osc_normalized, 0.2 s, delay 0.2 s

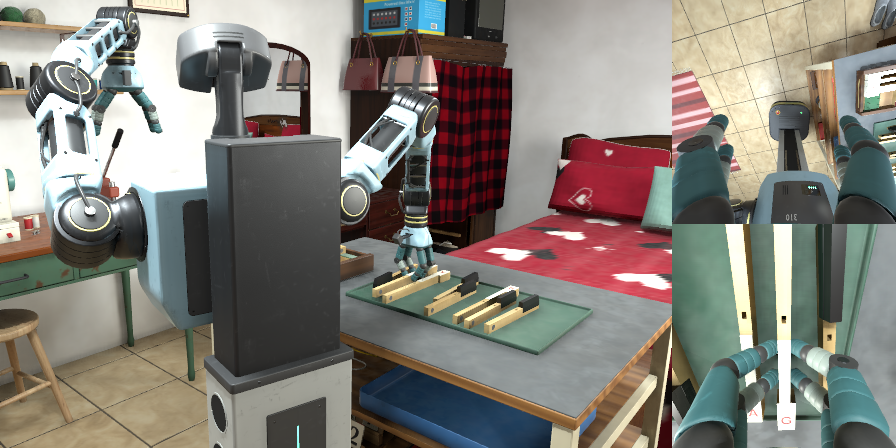R 262 -610 31, 0 0 -100, 97 24 0, 7, tips 18 -11 130, 19 12 131, -19 12 131, -19 -11 130. L 475 60 429, 0 0 -100, 0 -100 0, 112, tips 19 66 131, 19 -66 131, -19 -66 131, -19 66 131. Base. Camera -874 406 520, 81 -54 -23, -56 -83 0

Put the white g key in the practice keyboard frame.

[0.000, 0.002, 0.058, 0.000, 0.000, 0.000, 1.00, 0.000, 0.000, 0.000, 0.000, 0.000, 0.000, 0.000, 0.000, 0.000, 0.000, 0.000, 0.000, 0.000, 0.000, 0.000, 0.000, 0.000, 0.000, -1.00, 0.000, 0.000, 0.000, 0.000, 0.000, 0.000, 0.000, 0.000, 0.000, 0.000, 0.000, 0.000, 0.000, 0.000, 0.000]
